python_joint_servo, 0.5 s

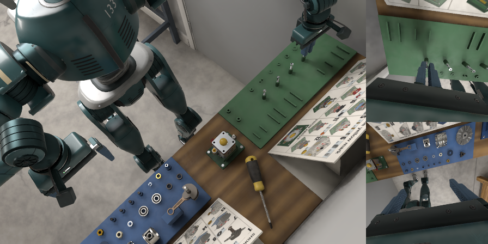R joints 95 57 -65 121 -71 113 -111, 348 -229 298, 0 0 -100, 0 -100 0, 110. L joints 58 78 -67 96 -97 82 9, 413 463 69, 0 0 -100, -13 -99 0, 8. Torso joints 481. Base. Camera 692 -94 888, -42 14 -89, 66 72 -20
right.servo_j([1.662, 0.990, -1.129, 2.119, -1.237, 1.977, -1.931])
right.gripper.move(0.110)
left.servo_j([1.007, 1.367, -1.162, 1.671, -1.696, 1.436, 0.162])
left.gripper.move(0.008)
torso.move(0.481)
base.move(0.000, 0.000, 0.000)

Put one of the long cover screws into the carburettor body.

left.servo_j([1.040, 1.379, -1.136, 1.688, -1.679, 1.493, 0.164])
left.gripper.move(0.000)
